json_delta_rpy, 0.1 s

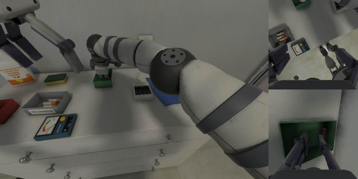R 629 101 32, 51 12 -85, 86 0 52, 24. L 362 139 230, 19 -9 -98, -42 -91 0, 120. Camera 148 -10 329, 76 -9 -65, -12 -99 0

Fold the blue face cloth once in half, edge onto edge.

{}
